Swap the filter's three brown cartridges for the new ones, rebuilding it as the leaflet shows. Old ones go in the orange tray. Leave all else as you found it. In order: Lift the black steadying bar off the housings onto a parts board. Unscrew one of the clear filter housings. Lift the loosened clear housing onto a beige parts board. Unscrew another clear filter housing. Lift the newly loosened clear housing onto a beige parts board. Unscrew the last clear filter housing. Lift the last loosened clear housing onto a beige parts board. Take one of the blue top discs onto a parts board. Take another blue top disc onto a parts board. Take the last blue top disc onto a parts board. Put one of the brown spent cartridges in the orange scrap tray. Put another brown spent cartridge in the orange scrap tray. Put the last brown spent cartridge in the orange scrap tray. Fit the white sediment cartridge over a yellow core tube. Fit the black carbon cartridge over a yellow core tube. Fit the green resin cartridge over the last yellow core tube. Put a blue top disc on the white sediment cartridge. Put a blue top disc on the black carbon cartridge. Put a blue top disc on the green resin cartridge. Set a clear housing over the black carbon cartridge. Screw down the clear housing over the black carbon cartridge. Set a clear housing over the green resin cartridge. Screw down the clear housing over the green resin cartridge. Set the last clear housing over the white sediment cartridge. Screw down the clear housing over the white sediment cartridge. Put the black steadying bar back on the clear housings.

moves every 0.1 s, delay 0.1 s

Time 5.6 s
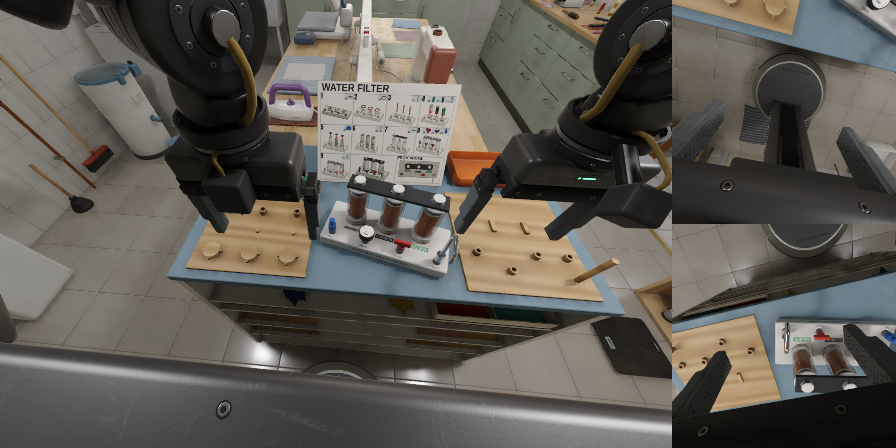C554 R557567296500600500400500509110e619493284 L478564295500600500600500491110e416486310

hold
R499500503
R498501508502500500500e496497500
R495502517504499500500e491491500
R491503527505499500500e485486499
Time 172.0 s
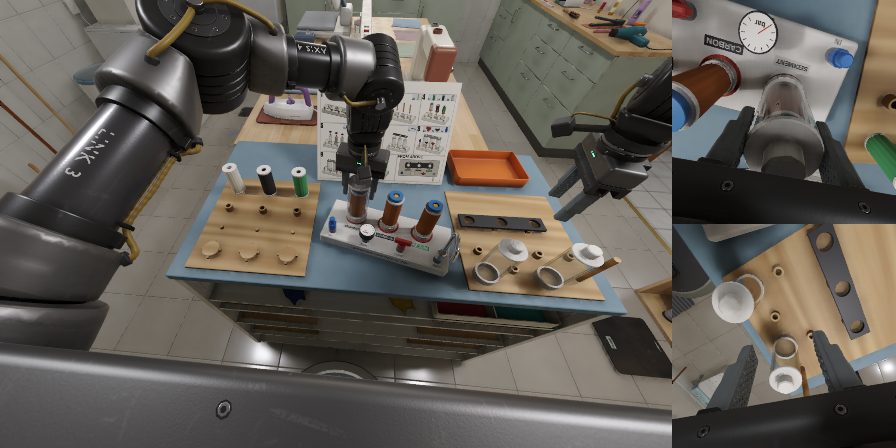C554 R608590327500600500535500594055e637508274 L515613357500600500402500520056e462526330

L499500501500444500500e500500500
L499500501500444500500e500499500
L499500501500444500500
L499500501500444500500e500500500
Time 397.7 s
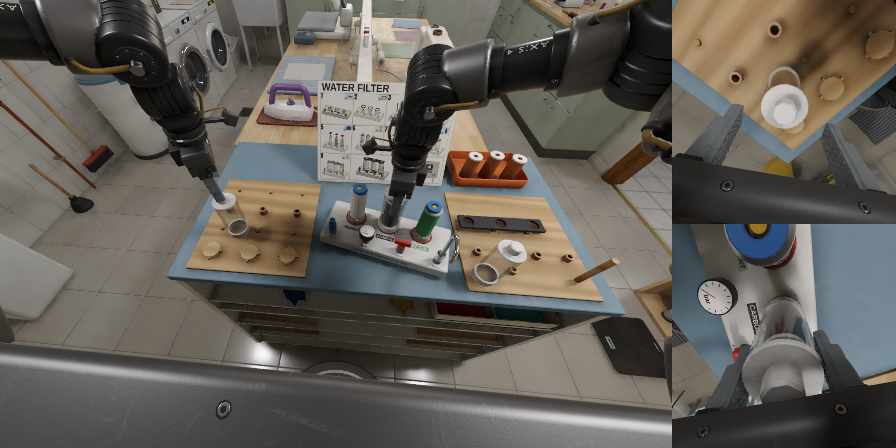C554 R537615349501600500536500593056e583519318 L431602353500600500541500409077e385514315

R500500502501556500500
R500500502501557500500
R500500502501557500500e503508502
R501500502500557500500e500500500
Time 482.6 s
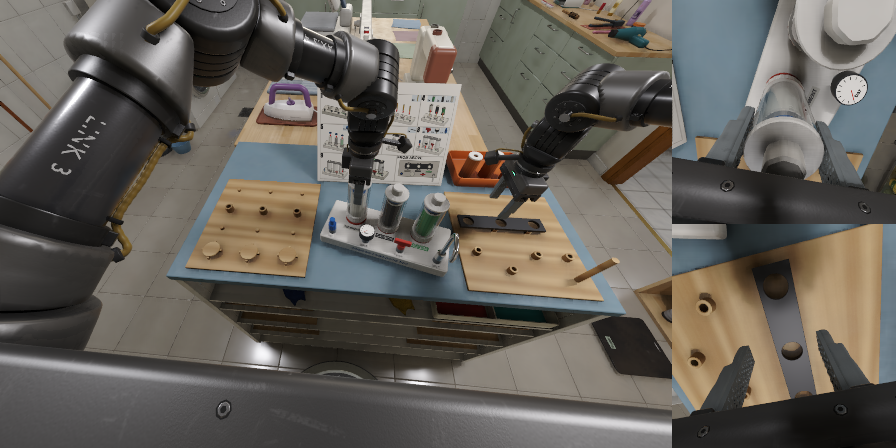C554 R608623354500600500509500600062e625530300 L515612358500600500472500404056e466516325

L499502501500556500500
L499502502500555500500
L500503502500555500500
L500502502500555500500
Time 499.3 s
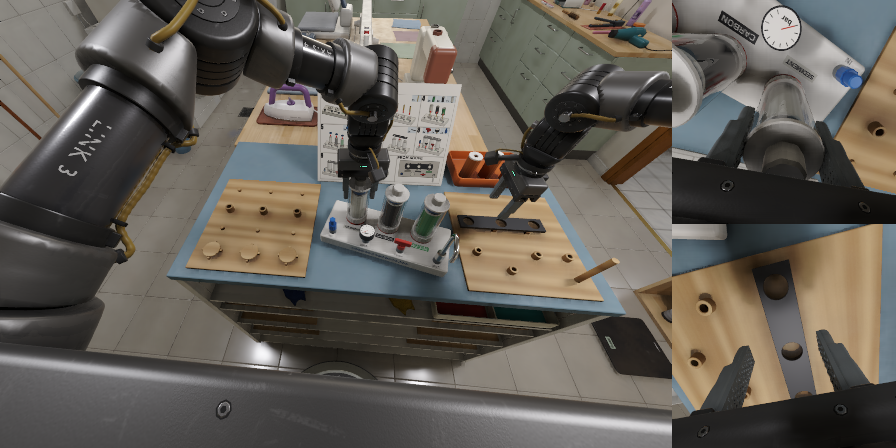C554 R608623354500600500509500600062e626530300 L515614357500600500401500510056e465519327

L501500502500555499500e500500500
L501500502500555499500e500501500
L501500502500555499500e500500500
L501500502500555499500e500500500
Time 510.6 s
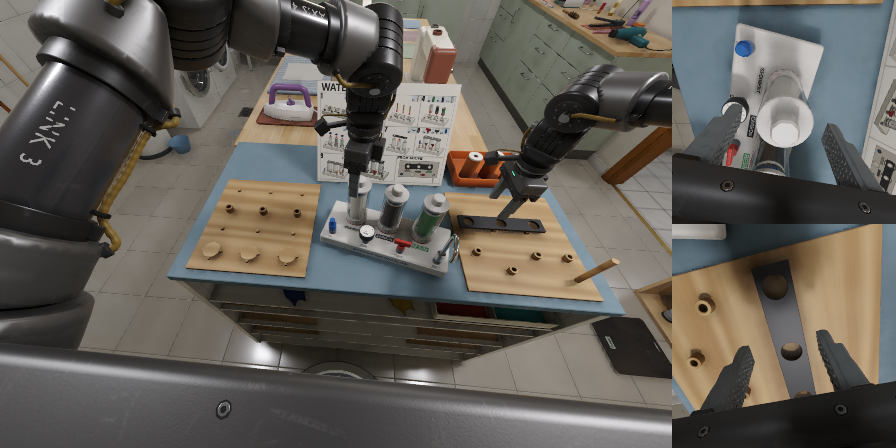C554 R608624354500600500509500600062e625530300 L514601357500600500533500594079e463512325

L466476490
L458483488500500500503
L453489485
L451493484
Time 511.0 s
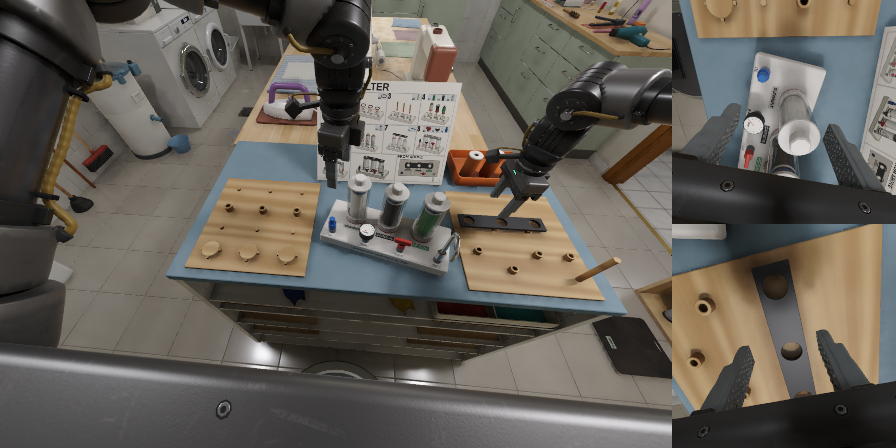C554 R608622354500600500509500600062e625530300 L500591353500600501533499594082e450501322

L450495484
L450495484
L451495483
L450494483499500501504
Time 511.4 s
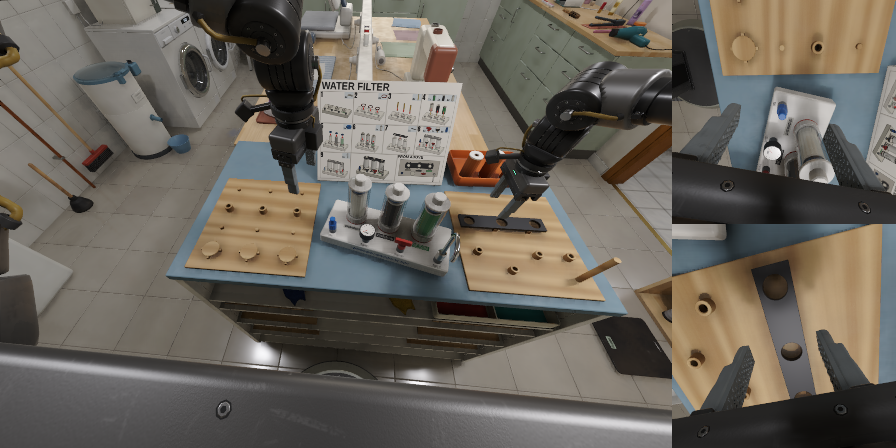C554 R608623354500600500509500600062e626530300 L480589347500600501533499594082e429496321

L450494483e454491483
L450493484e455492481
L451493483e454494479
L451494483e454498478
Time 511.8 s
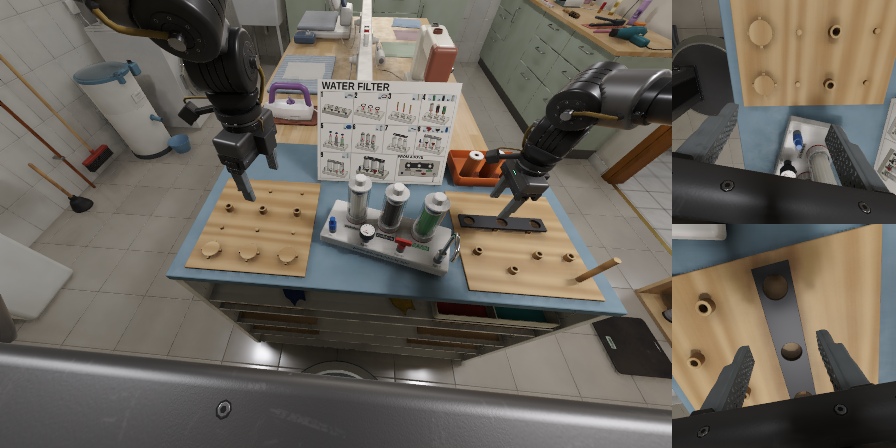C554 R608623354500600500509500600062e626530300 L460586340500600501533500594086e410494315

L451495483e455500476
L451495484500500500505e457501474
L456494485
L462495487
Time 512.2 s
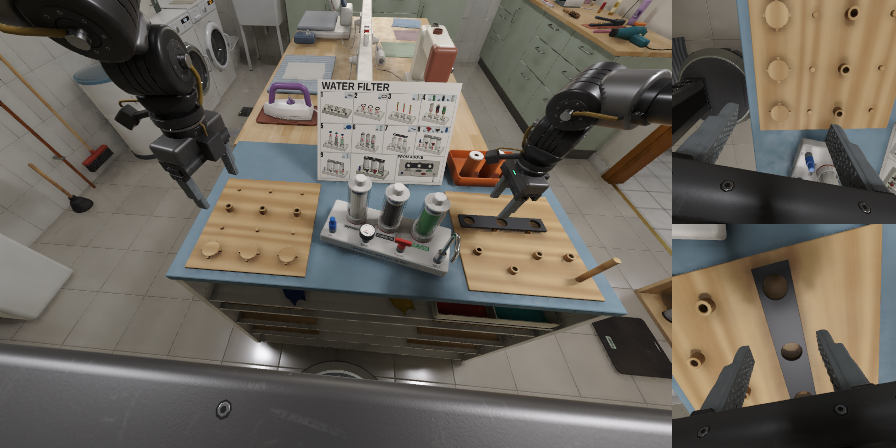C554 R608623354500600500509500600062e626530300 L441584334500600501533499594090e392493305

L473497491
L482498494
L492499498
hold
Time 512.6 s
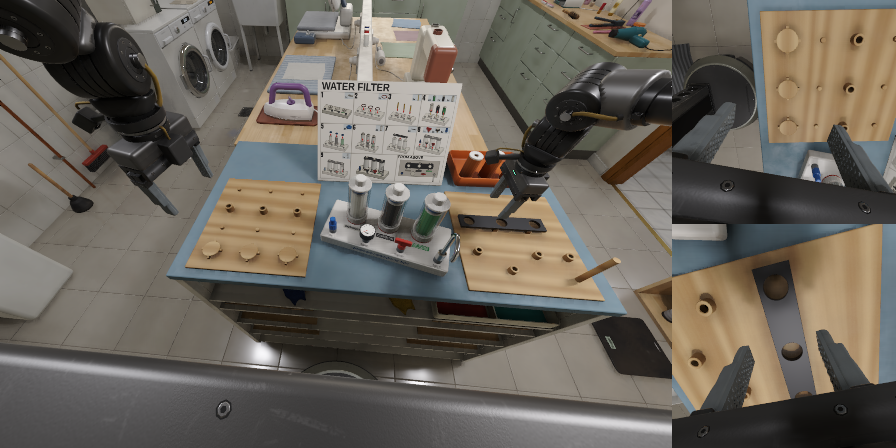C554 R609623354500600500509500600062e626530300 L431583331500600501533499594091e381495298

L500500500499500501503
hold
L500500500500500500500
L500500500500500500497
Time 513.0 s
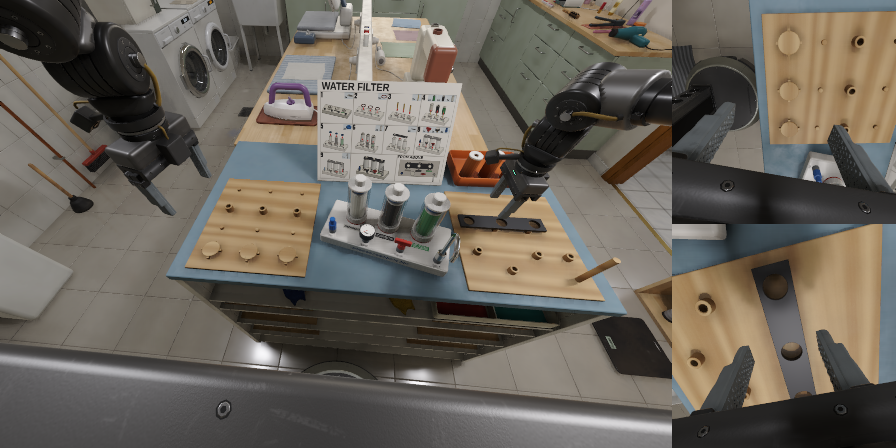C554 R608623354500600500509500600062e626530300 L431583331500600500533500594094e381495298

hold
hold
hold
R500502500500500500503
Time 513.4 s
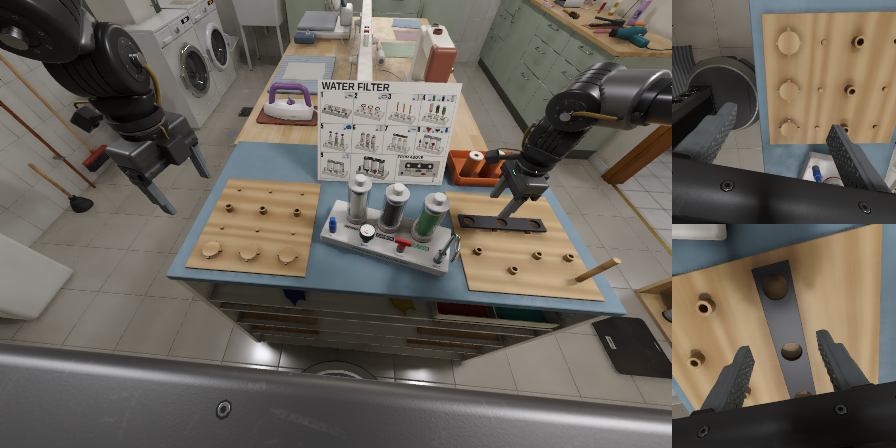C554 R608623354500600500509500600062e626530300 L431583331500600500533500594088e381495298

R500505500
R499510500
R499514500500500500495
R499517501
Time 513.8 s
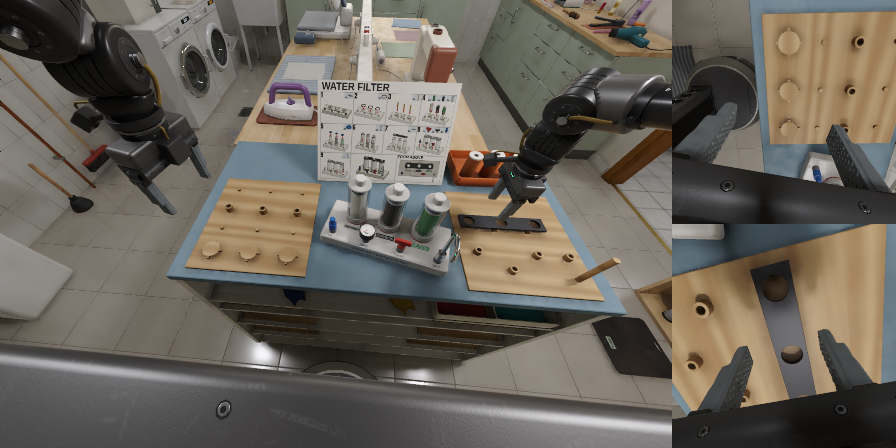C554 R608626354500600500509500600065e626531300 L431583331500600500533500594088e381495298

R500518500
R500519500500499500500
R500518500
R500518500
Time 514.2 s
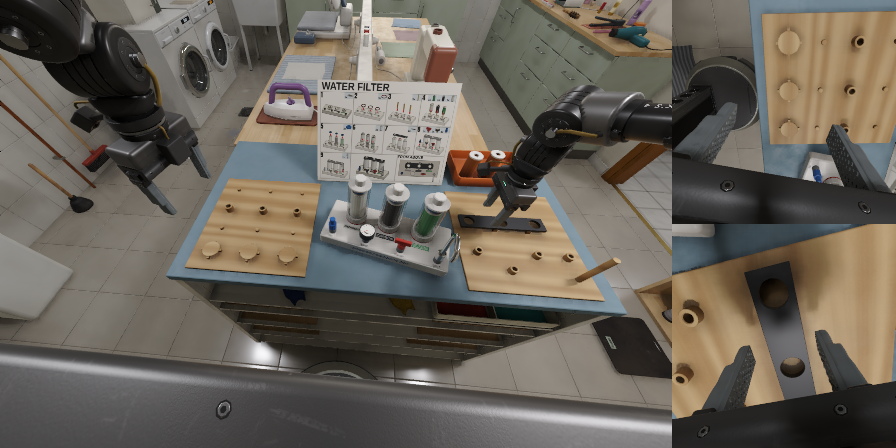C554 R608633355500600500509500600060e625535302 L431583331500600500533500594088e381495298

R500518500
R500517500
R500514500
R500510500
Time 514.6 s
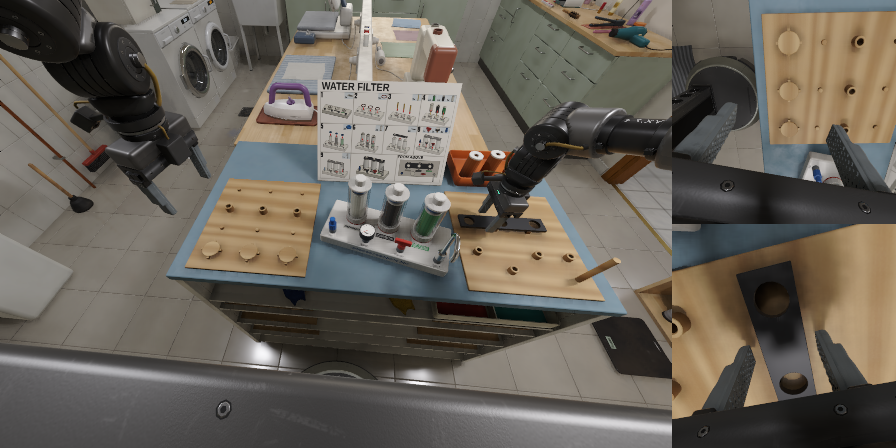C554 R608640355500600500508500600060e625540303 L431583331500600500533500594088e381495298

R499506500
hold
hold
R500500499
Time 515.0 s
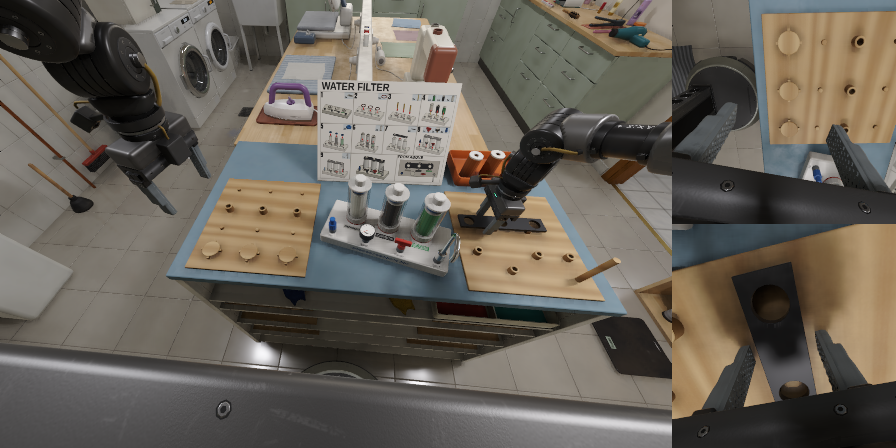C554 R608642355500600500508500600060e624542303 L431583331500600500533500594088e381495298

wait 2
R500501500500500500495
R501502500500500500460
R500501500500500500460
R500500500500500500460
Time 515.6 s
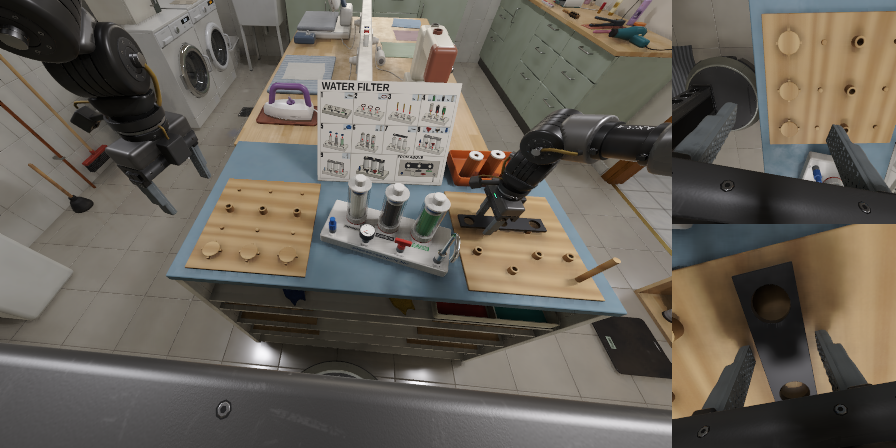C554 R608642355500600500508500600058e624542303 L431583331500600500533500594088e381495298

R500500500500500500460
R500500500500500500490
R500500500500500500490
R500500500500500500490
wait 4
R500499500
R500497500
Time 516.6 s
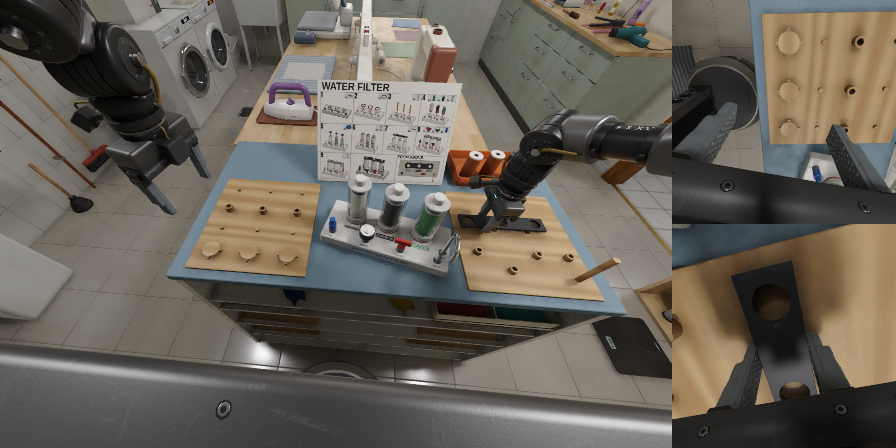C554 R608643355500600500509500600043e624542303 L431583331500600500533500594088e381495298

R500495500
R500493500
R500491500
R500489500
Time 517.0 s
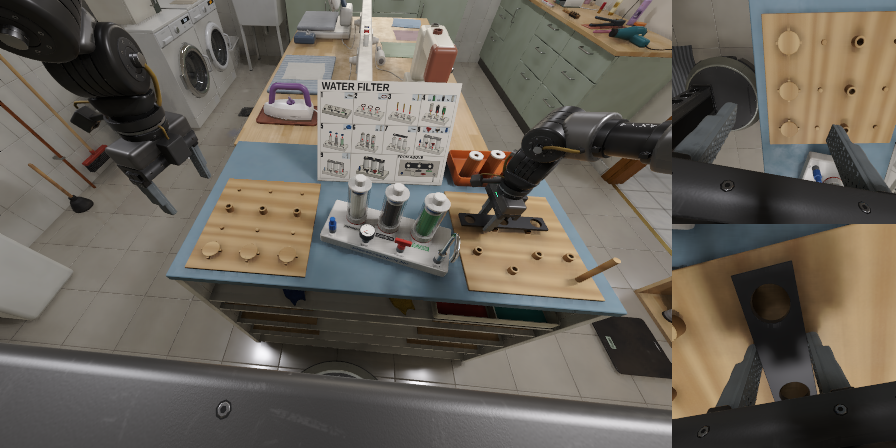C554 R608641355500600500509500600043e624541303 L431583331500600500533500594088e381495298

R500490500
R500491500
R500494500
R500496500
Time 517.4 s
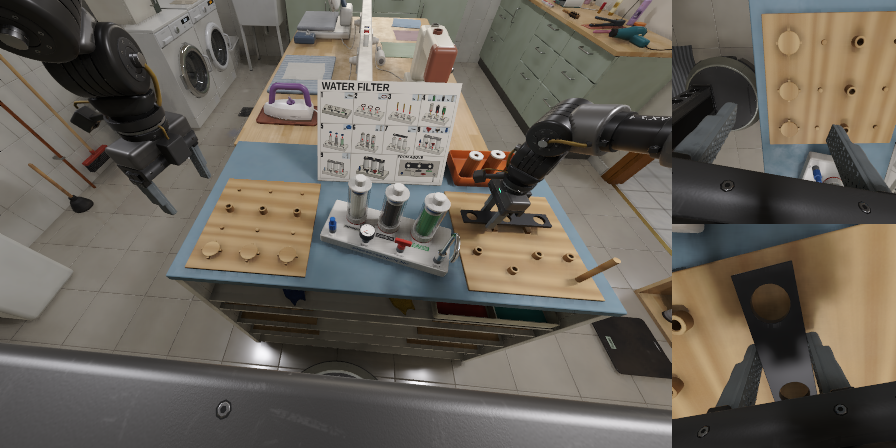C554 R608637355500600500508500600043e625539303 L431583331500600500533500594088e381495298

hold
hold
hold
R500497500
R499494499
